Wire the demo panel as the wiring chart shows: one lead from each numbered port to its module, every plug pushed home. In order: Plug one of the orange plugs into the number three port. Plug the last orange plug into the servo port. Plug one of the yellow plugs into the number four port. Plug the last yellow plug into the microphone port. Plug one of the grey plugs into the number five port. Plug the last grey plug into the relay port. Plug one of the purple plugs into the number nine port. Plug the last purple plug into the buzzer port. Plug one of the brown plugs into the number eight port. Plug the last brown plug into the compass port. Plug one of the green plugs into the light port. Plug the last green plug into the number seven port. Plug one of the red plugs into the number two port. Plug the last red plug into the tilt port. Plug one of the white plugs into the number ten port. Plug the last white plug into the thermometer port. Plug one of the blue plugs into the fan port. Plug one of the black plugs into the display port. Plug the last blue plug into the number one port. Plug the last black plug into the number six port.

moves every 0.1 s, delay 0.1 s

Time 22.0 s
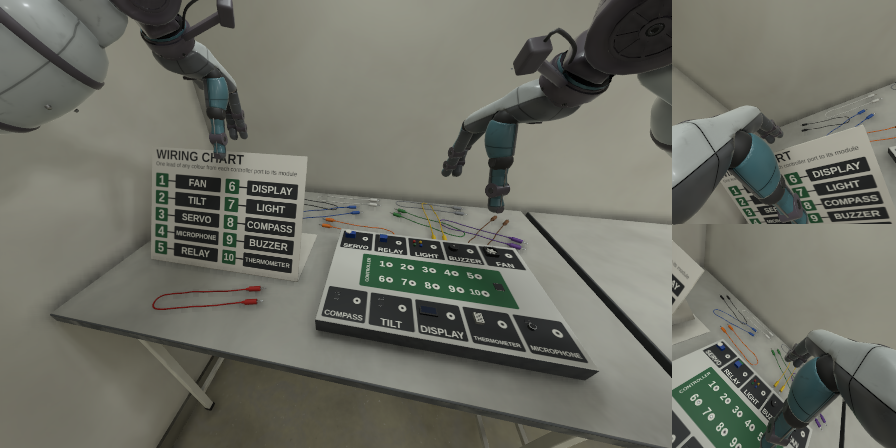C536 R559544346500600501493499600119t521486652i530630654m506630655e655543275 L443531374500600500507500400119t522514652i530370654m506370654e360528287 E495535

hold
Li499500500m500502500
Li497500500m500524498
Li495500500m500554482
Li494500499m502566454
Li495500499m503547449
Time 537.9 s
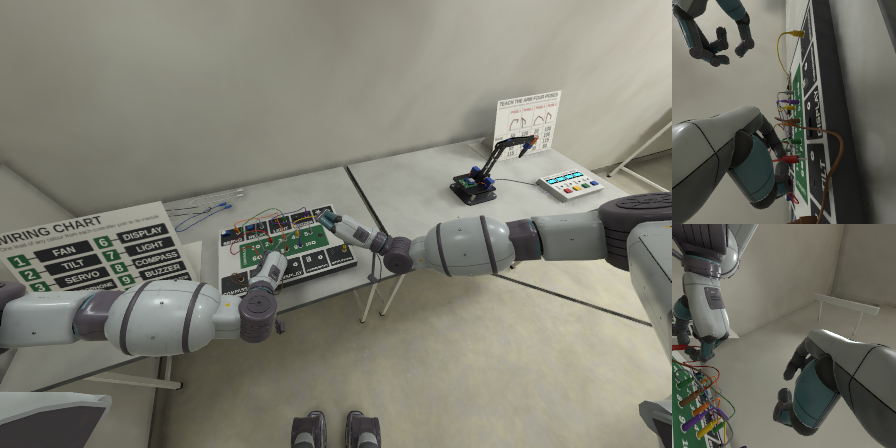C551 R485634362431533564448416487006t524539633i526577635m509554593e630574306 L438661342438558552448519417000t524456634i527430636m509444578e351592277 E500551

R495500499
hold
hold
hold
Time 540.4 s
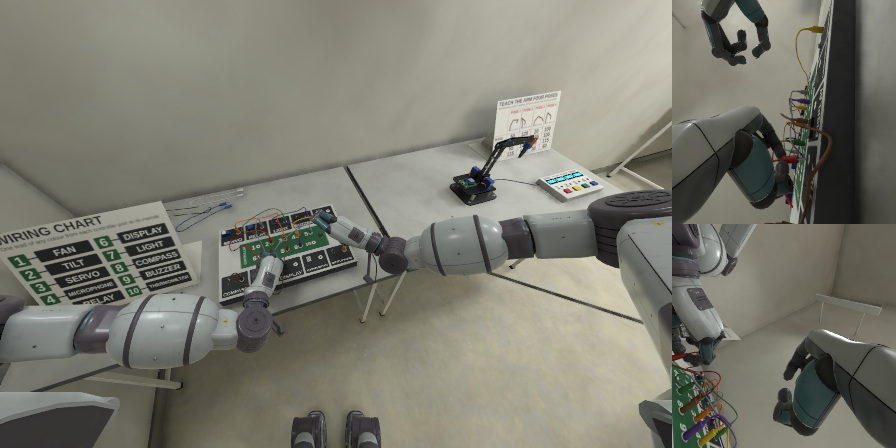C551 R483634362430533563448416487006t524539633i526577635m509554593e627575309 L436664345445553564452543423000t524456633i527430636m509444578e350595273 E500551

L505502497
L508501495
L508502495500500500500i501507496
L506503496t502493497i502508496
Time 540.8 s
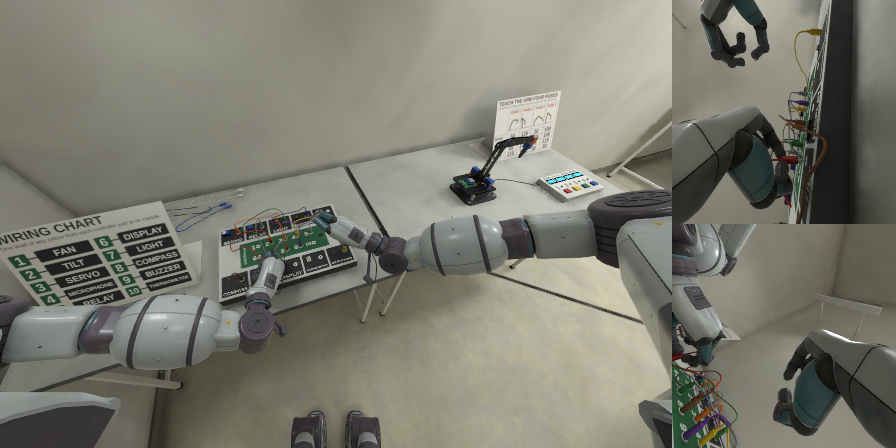C551 R483634362430533563448416487006t524539633i526577635m509554593e627575309 L438665344445553564452543424000t523455633i527430636m509444578e351596273 E500551

Lt502492496i502509495
Lt502491496i502510495
Lt503490496i502511495
hold
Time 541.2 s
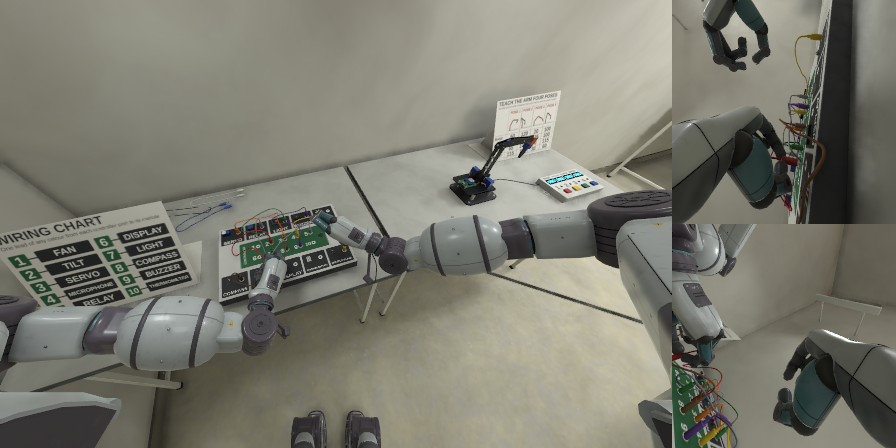C551 R483634362430534563448416487006t524539633i526577635m509554593e627575309 L439664343445553564452543424000t522454633i527430636m509444578e352598274 E500551

Li502512494
hold
L500503499
L500497499
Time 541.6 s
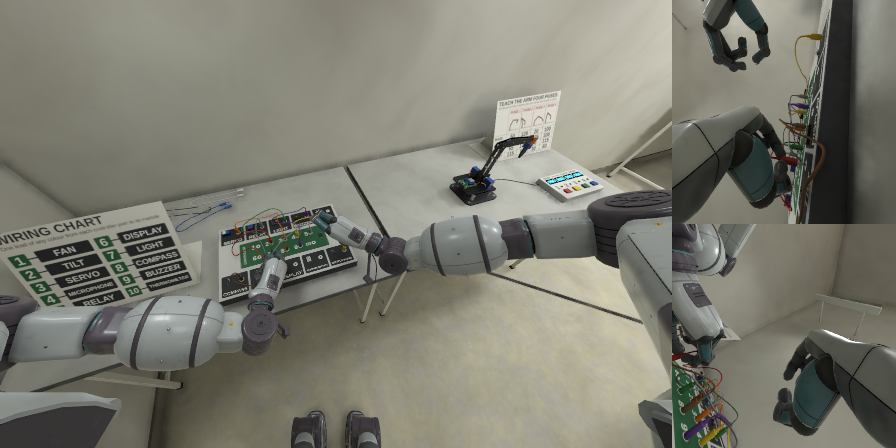C551 R483634362430534563448416487006t524539633i526577635m509554593e627575309 L439664343445553564452543424000t522454633i527429636m509444578e352598274 E500551

L500492500
L499491501
Lt502493497i502508496
L500499500t501496498i501506497
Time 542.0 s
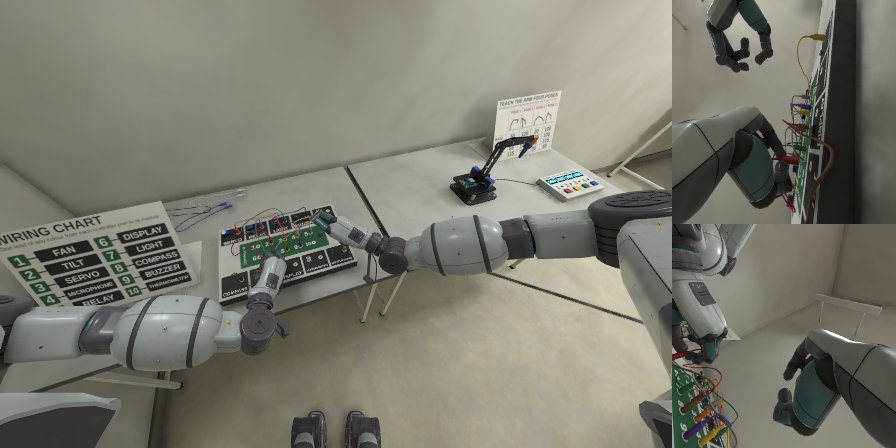C551 R483634362430533563448416487006t524539633i526577635m509554593e627575308 L439662343445553564452543423000t523454633i527430636m509444578e351597273 E500551

hold
hold
hold
hold
L497503500501500500500
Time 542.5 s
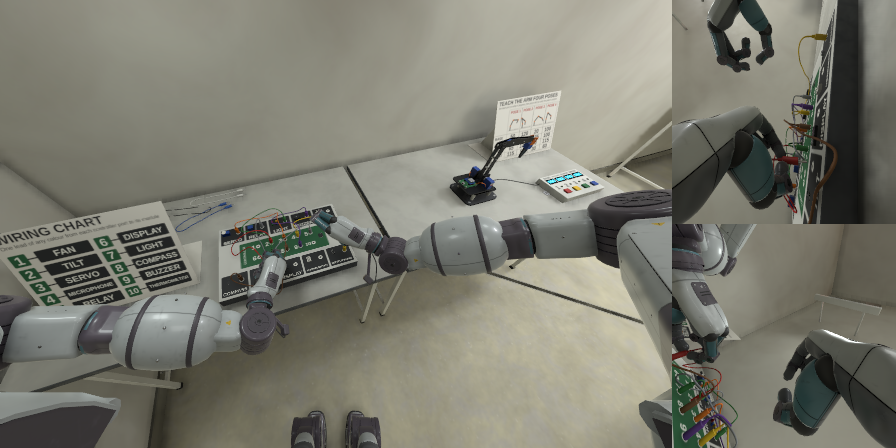C551 R483634362430533563448416487006t524539633i526577635m509554593e627575308 L439662343445553564452543424000t523456633i527430636m509444578e351597273 E500551

L494505501
L495506501
L498504501e501499503
L501504500
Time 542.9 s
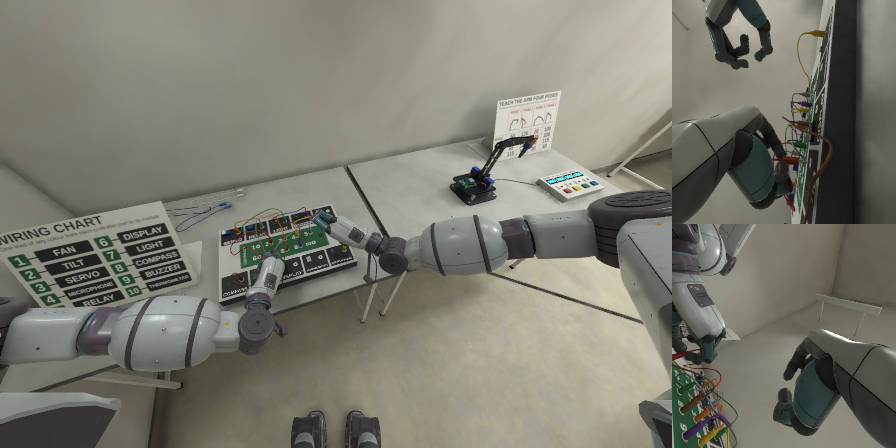C551 R483634362430533563448416487006t524539633i526577635m509554593e627575308 L438663344445553565452544424000t523456633i527430636m509444578e351596272 E500551

L502504500
L503504498
L504503497
L503502497
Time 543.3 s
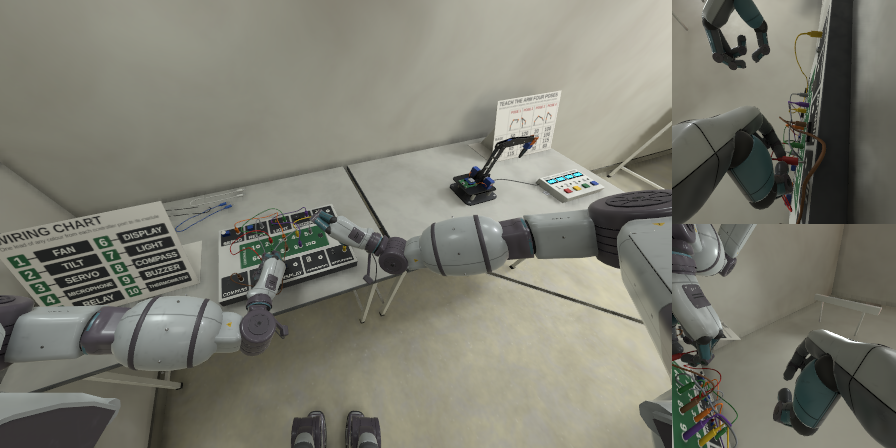C551 R483634361430533563448416487006t524539633i526577635m509554593e627575308 L438664343445553565452544424000t523456633i527430636m509444578e351597273 E500551

L502502498t501494497i501507497
L501502499t502493497i502508496
Lt502492496i502509496
Lt503491496i502510495
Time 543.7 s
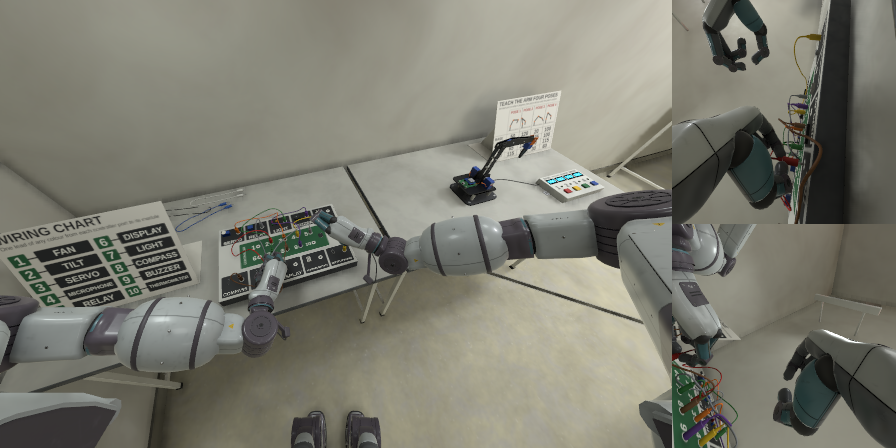C551 R483634362430533563448416487006t524539633i526577635m509554593e627575308 L439665343445553565452544424000t523455633i527430636m509444578e352598273 E500551

Lt503490495
Lt503489495i502511494
hold
Lt503487494i502513494
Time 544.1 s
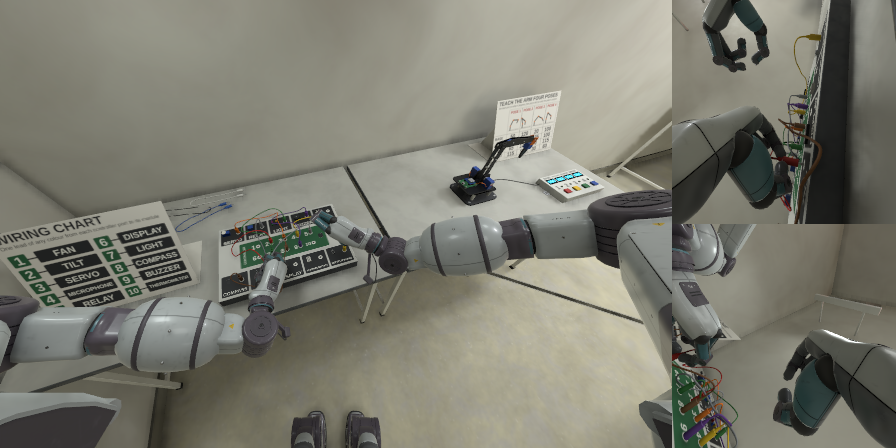C551 R483634362430533563448416487006t524539633i526577635m509554593e627575308 L439665343445553565452544424000t523455633i528431635m509444578e352598274 E500551

L500504499t504482491i503517490m500500501
L500507498t504482490
L500509499t504482490i504518489
L500508500500500499500i504518490
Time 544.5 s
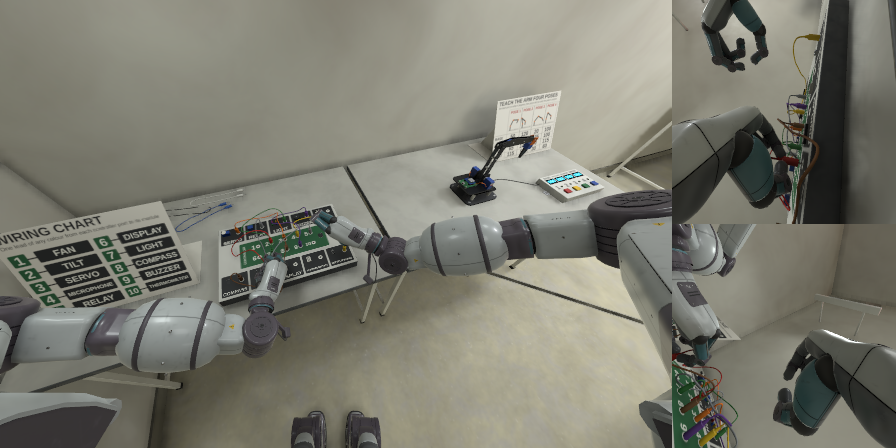C551 R483634362430533563448416487006t524539633i526577635m509554593e627575308 L439666343445553565452544424000t523454633i527431635m509444579e352598273 E500551

L499509500
L499510499
L499508500
L499509500
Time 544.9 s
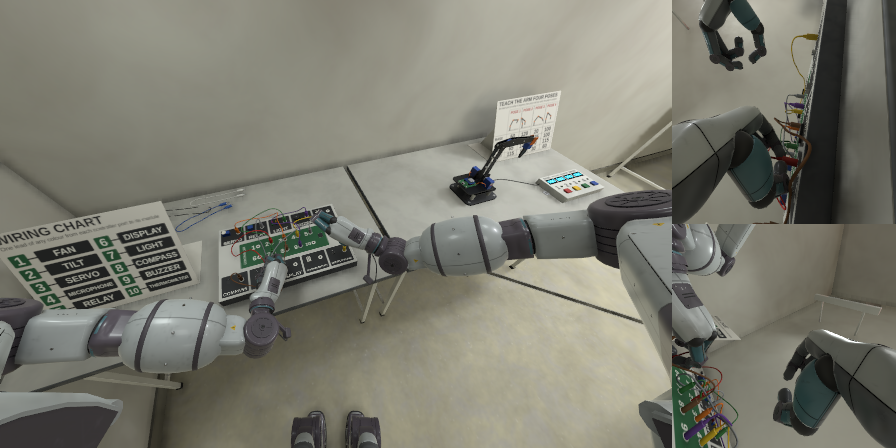C551 R483634362430534563448416487006t524539633i526577635m509554593e627575309 L439668343446553565453545424000t522454633i527431635m509444579e353599273 E500551

L499510500
L499510500
L499510500
hold
L499507499
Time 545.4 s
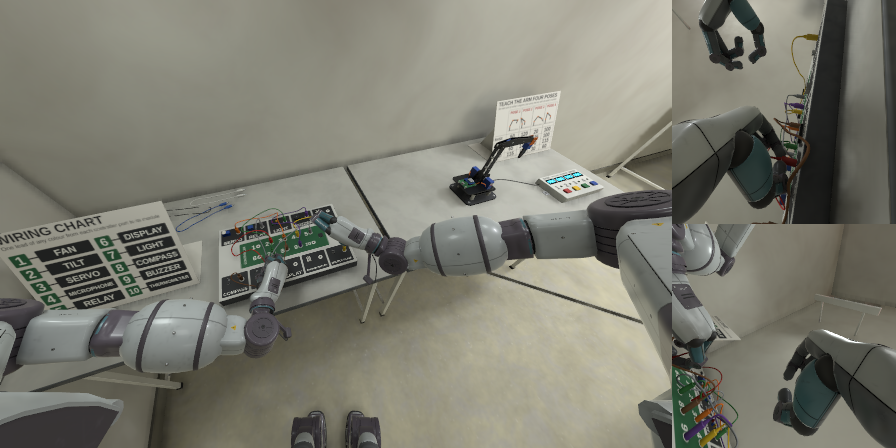C551 R483634362430533563448416487006t524539633i526577635m509554593e627575309 L439668343446553565453545424000t521453632i527430635m509444579e353600273 E500551

L499504499
L500503499
hold
hold
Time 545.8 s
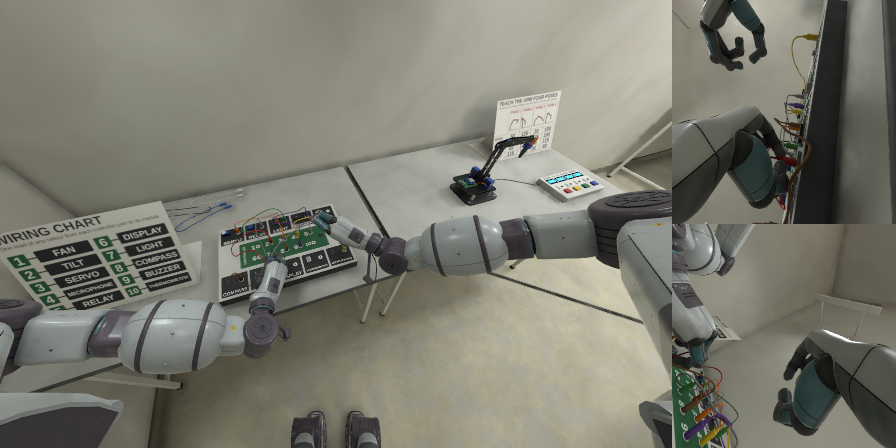C551 R483634361430534563448416487006t524539633i526577635m509554593e627575308 L439668343446553565453545424000t521453633i527430635m509444579e353599273 E500551

hold
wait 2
Lt505485492i503516491
Lt504493496i502507496m500501505
Lt503503500i499497499m500501510
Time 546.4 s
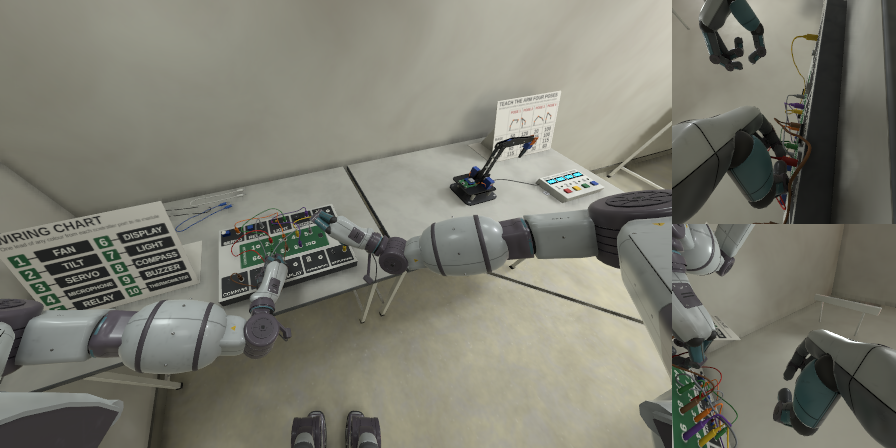C551 R483634362430533564448416487006t524539633i526577635m509554593e627575309 L439667343446553565453545424000t522454633i528430635m509444579e353600273 E500551

Lt502507501i498493500m500499509
Lt502507501i498494500m500500507
L500502500500500501500t502506501i499495501m500501505
Lt500502500i499498500
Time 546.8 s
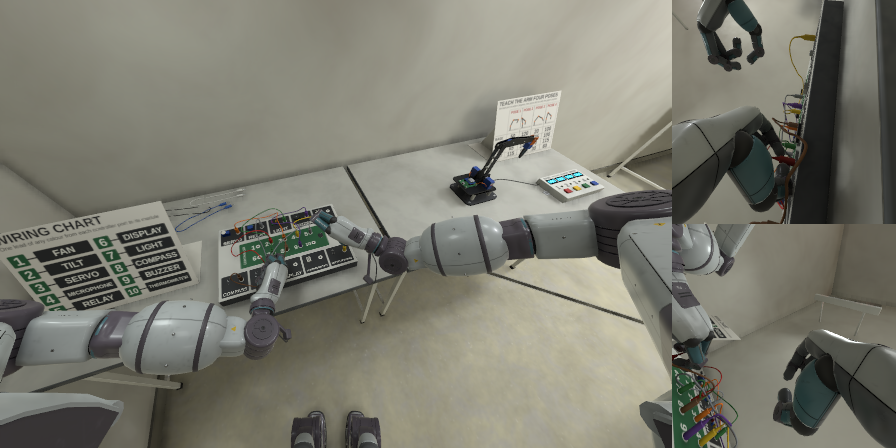C551 R483634361430533563448416487006t524539633i526577635m509554593e627575308 L440668342445553565453544424006t524460633i526423635m509445591e353600273 E500551

Li500501500
L502498497
L506492492t500499500i500501500e501499502
L510483489e501498503
